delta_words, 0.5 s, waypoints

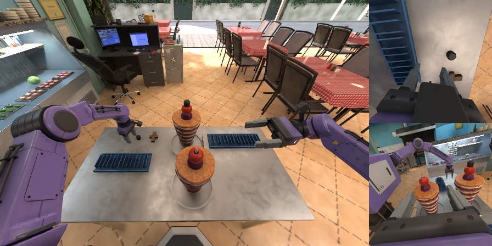R 245 336 282, -99 17 -1, -1 0 100, 80. L -334 612 485, 0 100 0, 27 0 96, 52. Base. Head 0 45. Camera 722, 0 71 71, 100 0 0

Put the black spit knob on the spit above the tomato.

R up 1 near 2 tipaway 0 L up 1 near 1 B583500502
